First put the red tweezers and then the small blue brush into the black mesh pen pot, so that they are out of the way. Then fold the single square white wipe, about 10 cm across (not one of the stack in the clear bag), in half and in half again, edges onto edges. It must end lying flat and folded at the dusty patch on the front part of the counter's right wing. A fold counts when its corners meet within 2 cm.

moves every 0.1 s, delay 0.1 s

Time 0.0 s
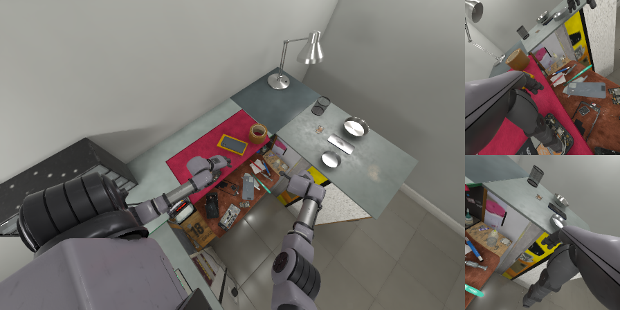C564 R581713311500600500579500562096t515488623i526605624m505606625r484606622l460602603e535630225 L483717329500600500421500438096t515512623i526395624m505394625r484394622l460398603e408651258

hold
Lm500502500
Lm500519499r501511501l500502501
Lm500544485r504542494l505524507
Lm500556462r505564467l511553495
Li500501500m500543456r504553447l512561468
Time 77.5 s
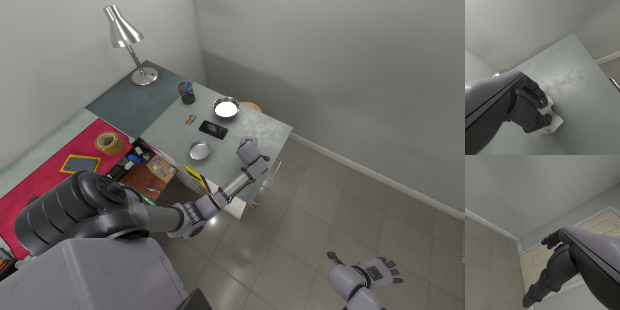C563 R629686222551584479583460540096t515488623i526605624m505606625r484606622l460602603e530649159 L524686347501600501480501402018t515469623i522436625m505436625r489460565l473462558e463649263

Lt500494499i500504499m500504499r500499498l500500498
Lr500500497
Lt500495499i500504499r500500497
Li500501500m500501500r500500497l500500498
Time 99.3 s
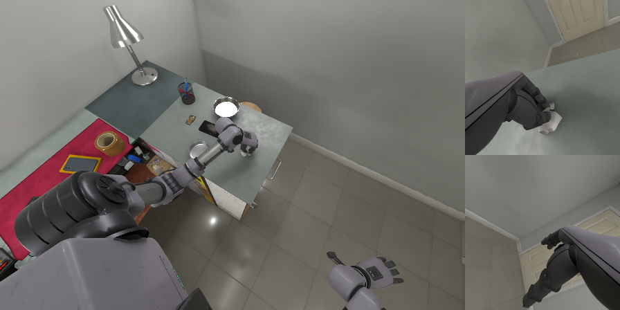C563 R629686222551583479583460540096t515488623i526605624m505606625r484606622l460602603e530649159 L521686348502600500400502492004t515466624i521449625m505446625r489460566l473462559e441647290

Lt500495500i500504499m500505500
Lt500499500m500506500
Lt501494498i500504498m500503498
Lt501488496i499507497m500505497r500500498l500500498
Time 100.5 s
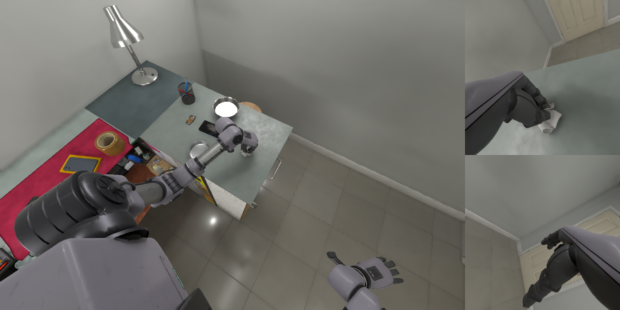C563 R629686222551583479583460540096t515488623i526605624m505606625r484606622l460602603e530649159 L521686348502600500400502492000t514464625i521450626m505451625r489460560l473462554e441647290

L499492499l500499498
L500487500r500499498l500499498
L500484500r500499498
L500486500r500499499l500499499
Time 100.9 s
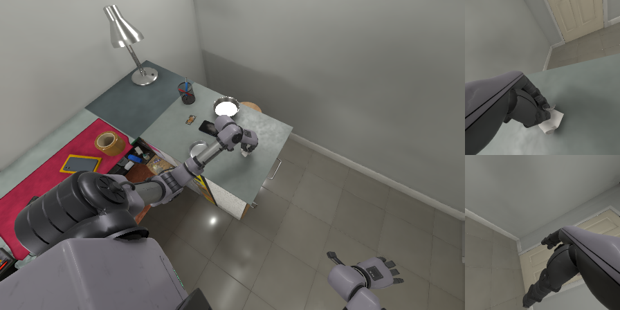C563 R629686222551584479583460540096t515488623i526605624m505606625r484606622l460602603e530649159 L520682348502600500400502492000t514464625i521450626m505451625r488459557l472461552e440646290

L500492500r500499499l500499499
Lr500499500
hold
Lr500499500
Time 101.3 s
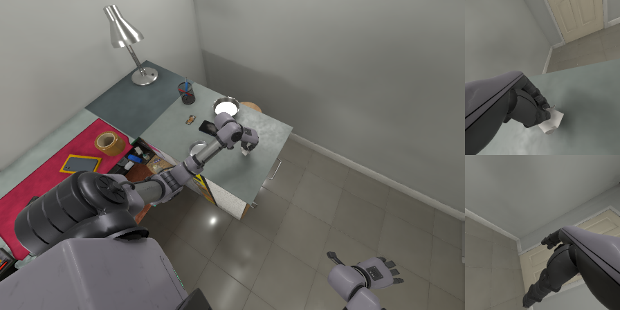C563 R629686222551583479583460540096t515488623i526605624m505606625r484606622l460602603e530649159 L520679348502600500400502492000t514464625i521450626m505451625r488458556l472460551e440646291

hold
hold
hold
hold
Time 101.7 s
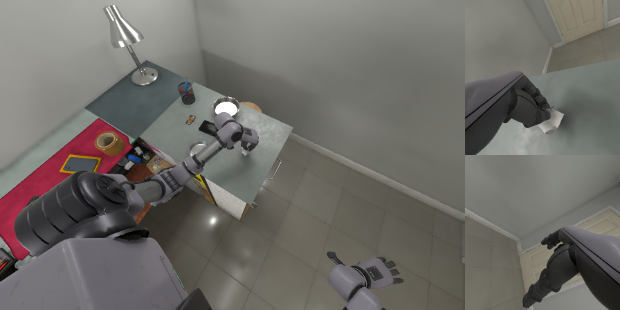C563 R629686222551583479583460540096t515488623i526605624m505606625r484606622l460602603e530649159 L520679348502600500400502492000t514464625i521450626m505451625r488457556l472460551e440646291

hold
hold
hold
hold
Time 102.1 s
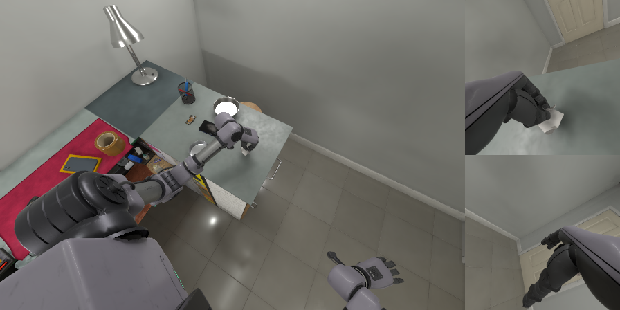C563 R629686222551583479583460540096t515488623i526605624m505606625r484606622l460602603e530649159 L520679348502600500400502492000t514464625i521450626m505451625r488457556l472460551e440646291

hold
hold
hold
hold
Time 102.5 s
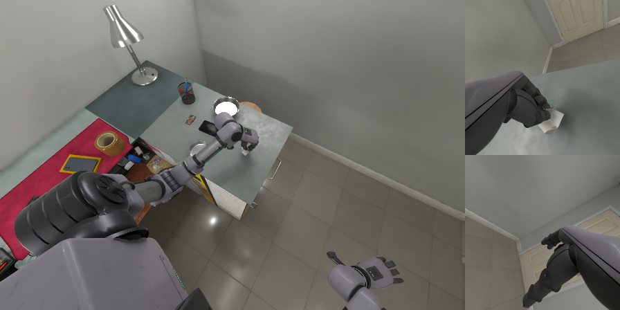C563 R629686222551583479583460540096t515488623i526605624m505606625r484606622l460602603e530649159 L520679348502600500400502492000t514464625i521450626m505451625r488457556l472460551e440646291

hold
hold
hold
hold
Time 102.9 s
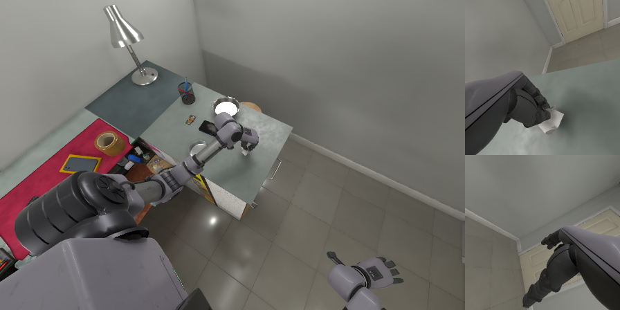C563 R629686222551583479583460540096t515488623i526605624m505606625r484606622l460602603e530649159 L520679348502600500400502492000t514464625i521450626m505451625r488457556l472460551e440646291

L513499493499507497500
L527498484499515495500
L538496477498521493500
L544496473497524492500
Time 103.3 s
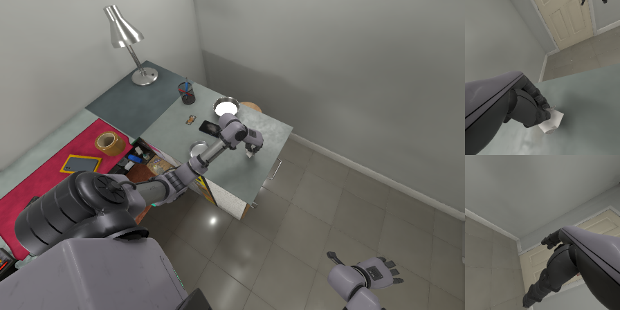C563 R629686222551583478583460540096t515488623i526605624m505606625r484606622l460602603e531649159 L528678343506600498400507506000t514464625i521450626m505451625r488457556l472460551e444646291

L545497473496524490500
L547498472494523488500
L546501472491518487500
L545503473488513485500
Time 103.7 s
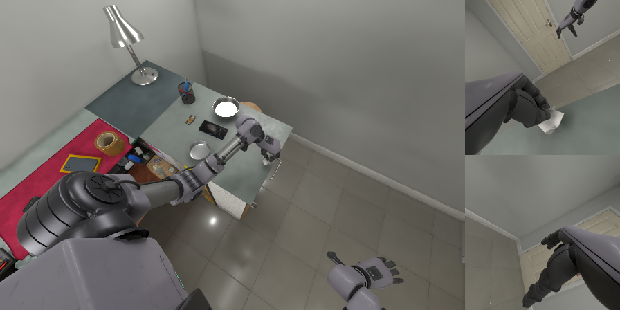C563 R629686222551583478583460540096t515488623i526605624m505606625r484606622l460602603e530649159 L548677331519597487410523538000t515464625i521449626m505451625r488457556l472460551e461644291

L536507479488509486500
L526511485490506489500
L513517493494503493500
L502522499497501496500
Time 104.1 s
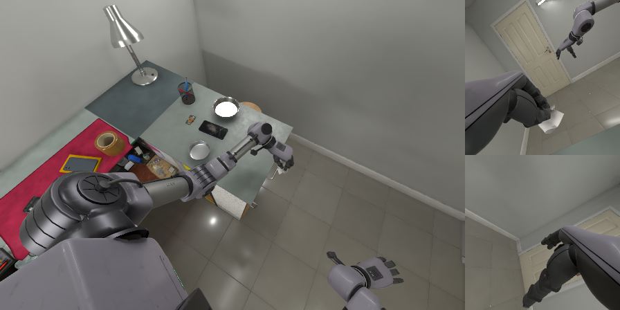C563 R629686222551583478583460540096t515488623i526605624m505606625r484606622l460602603e530649159 L562681322532589469421544543000t515464625i521449626m505451625r488457556l472460551e472639293

L493521504499500498500
L491514506
L490507506
L489503507
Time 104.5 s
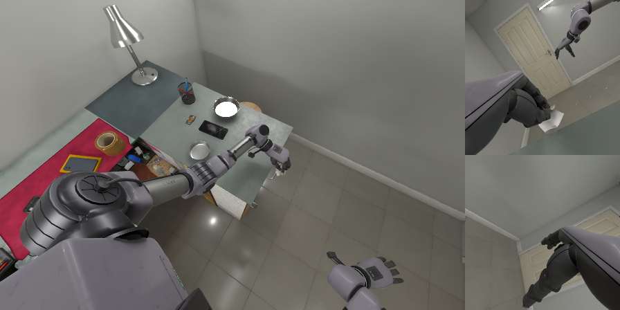C563 R629686222551584479583460540096t515488623i526605624m505606625r484606622l460602603e530649159 L560688323535588467423547543000t515464625i521449626m505451625r488457556l472460551e472638296

L490499506
L491497505501500501500
L492495504502500503500
L493495504503500504500
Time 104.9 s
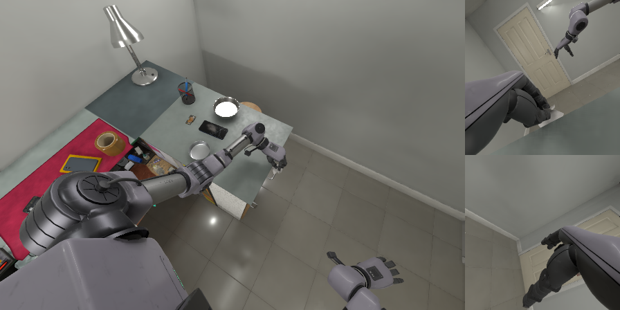C563 R629686222551584479583460540096t515488623i526605624m505606625r484606622l460602603e530649159 L556687325534589468422545543000t515464625i521449626m505451625r488457556l472460551e469638297

L494494504505501504500
L494494504506501506500
L494496503508501508500
L493497503510501509500
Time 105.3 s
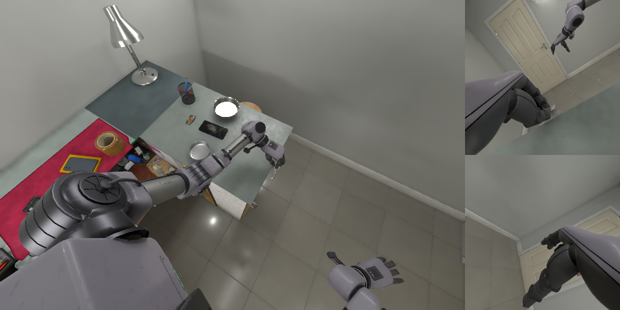C563 R629686222551584479583460540096t515488623i526605624m505606625r484606622l460602603e530649159 L553685328527593475419536547000t515464625i521449626m505451625r488457556l472460551e467639296

L492498504512501511500
L492499505513500513500
L492500505511500512500
L490500505509500510500
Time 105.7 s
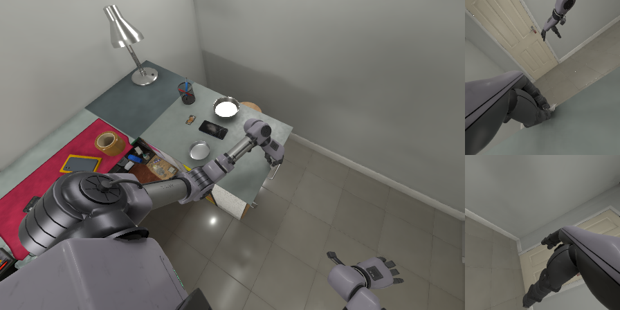C563 R629686222551583478583460540096t515488623i526605624m505606625r484606622l460602603e530649159 L549685330511599492416514552000t515464625i521450626m505451625r488457556l472460551e469641292

L487500508507501508500
L485501509504501506500
L480501513502500504500
L473501516501500503500
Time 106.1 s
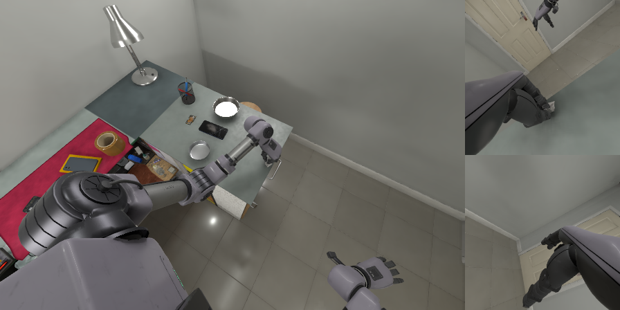C563 R629686222551583479583460540096t515488623i526605624m505606625r484606622l460602603e530649159 L543685334501600500415501553000t515464625i521450626m505451625r488457556l472460551e470641290

L469501519501500502500
L468501520
L468500520501500501500
L469501519
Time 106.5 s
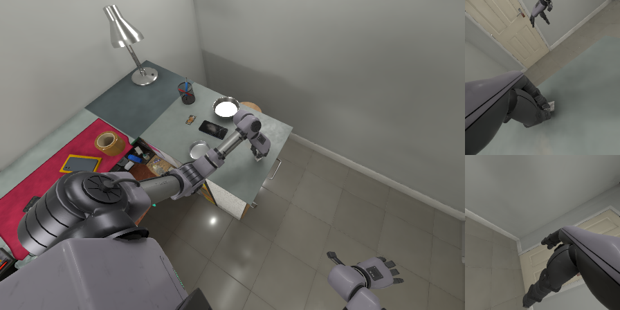C563 R629686222551584479583460540096t515488623i526605624m505606625r484606622l460602603e530649159 L530685342499600501415498553000t515465625i521450625m505451625r488457556l472460551e461641296

L472501517500500501500
L476501515500500501500
L486501508
hold
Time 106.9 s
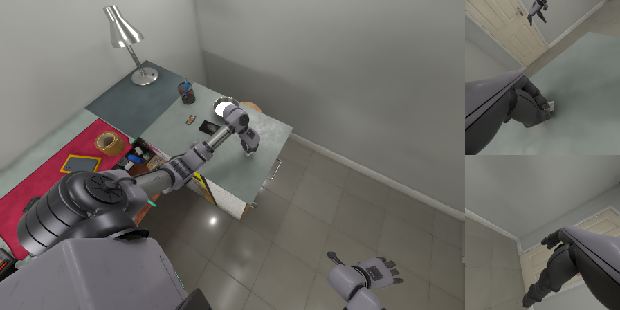C563 R629686222551584479583460540096t515488623i526605624m505606625r484606622l460602603e531649159 L519685349498600502415497553000t515465625i521450625m505451625r488457556l472460551e451640302

hold
L501500500
hold
L499500501t501492497i500503499m500499499r500501502l500501502
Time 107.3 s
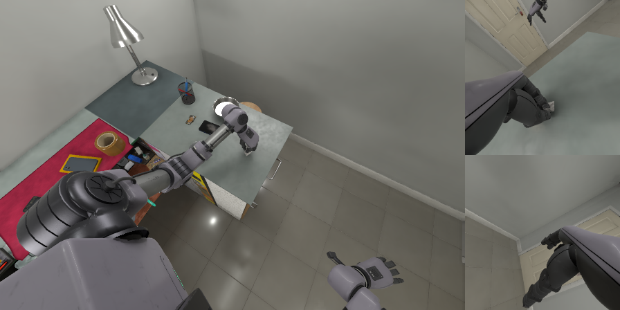C563 R629686222551583479583460540096t515488623i526605624m505606625r484606622l460602603e530649159 L519685349498600502415497553000t515465625i521450625m505451624r488457556l472460551e450640302

L498500501t501500499i501493501m500491501r500503506l500501504
L497500502t500506499i501486501m500485501r500501507l501503506
L498499502t500507500i501487499m500486501r500501506l501502506
L499499501r500501505l500501505
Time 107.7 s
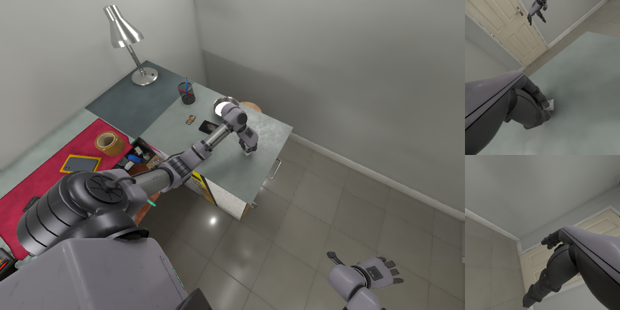C563 R629686222551584479583460540096t515488623i526605624m505606625r484606622l460602603e530649159 L518685350498600502415497553010t515466624i521441626m505441625r489459562l473462556e449640303

Lm500497500
Li500499500
hold
L500499500
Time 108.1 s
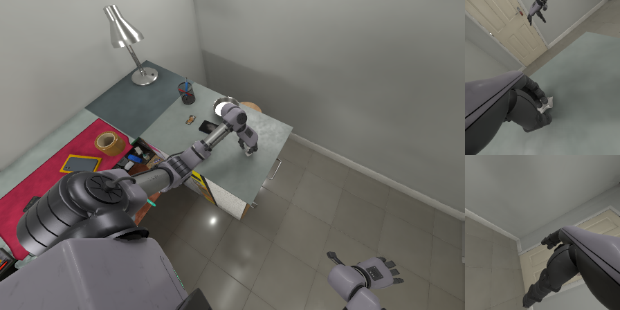C563 R629686222551583479583460540096t515488623i526605624m505606625r484606622l460602603e530649159 L518685350498600502415497553021t515471624i522435625m505435625r489460566l473462559e449640303

L500496500
L500492500
L500491500
L500490500500499501500
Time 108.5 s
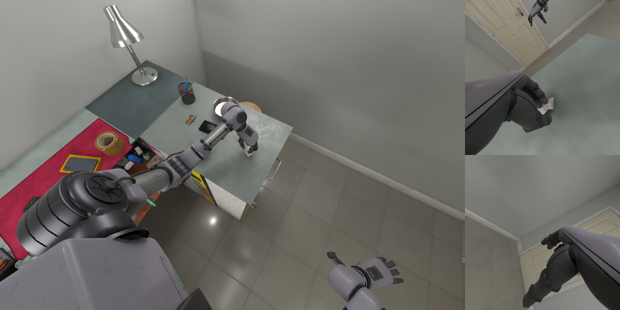C563 R629686222551583479583460540096t515488623i526605624m505606625r484606622l460602603e530649159 L518682350498600502415497553021t515471624i522436625m505435625r489460566l473462559e449640303

L503486499501495503500
L505481499503492505500
L507479498503491506500
L506482499503491506500
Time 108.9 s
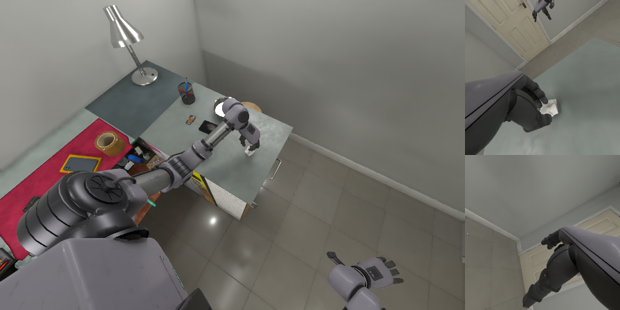C563 R629686222551583478583460540096t515488623i526605624m505606625r484606622l460602603e530649159 L519676349492600504412491546021t515471624i522436625m505435625r489460566l473462559e450640303

L503489500502494504500
L501496499
L500500499500500501500
L500500500
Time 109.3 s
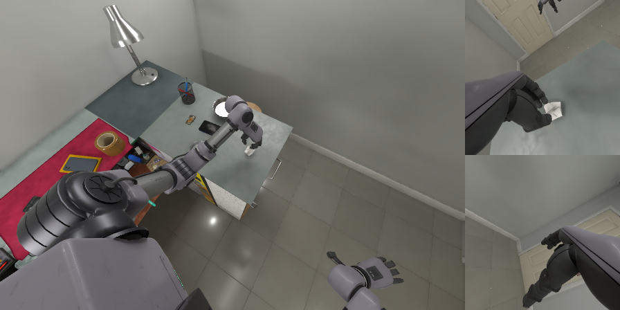C563 R629686222551583479583460540096t515488623i526605624m505606625r484606622l460602603e530649159 L520672349487599506409486539021t515471624i522436625m505435625r489460566l473462559e453640301

hold
Lt501493500i500497500m500492500
Lm500488500
Lm500482503
